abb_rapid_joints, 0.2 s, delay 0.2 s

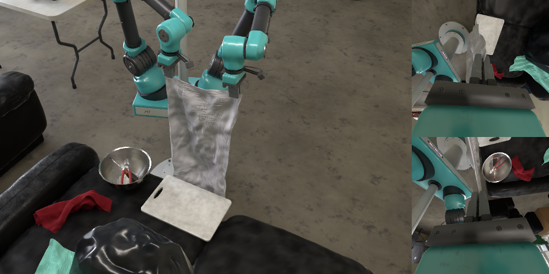R joints -52 16 112 -14 74 -10, 368 15 1180, -4 -8 -100, 94 -35 -1, 2. L joints 0 6 101 154 -73 77, 472 285 1183, 4 8 -100, 93 -36 0, 2. Camera 1647 305 2057, -72 -8 -69, -12 99 1
T_ROB_R: MoveAbsJ [-52.4,15.8,112.4,-13.5,73.6,-10.3], vmax, fine, tool0;
T_ROB_R: g_MoveTo 1.9;
T_ROB_L: MoveAbsJ [-0.5,6.0,101.3,154.1,-72.5,77.1], vmax, fine, tool0;
T_ROB_L: g_MoveTo 2.0;

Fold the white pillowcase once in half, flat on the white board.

T_ROB_R: MoveAbsJ [-43.5,19.8,107.5,-20.9,71.6,-16.1], vmax, fine, tool0;
T_ROB_R: g_MoveTo 0.0;
T_ROB_L: MoveAbsJ [-3.0,15.9,91.2,155.0,-70.2,79.3], vmax, fine, tool0;
T_ROB_L: g_MoveTo 0.0;
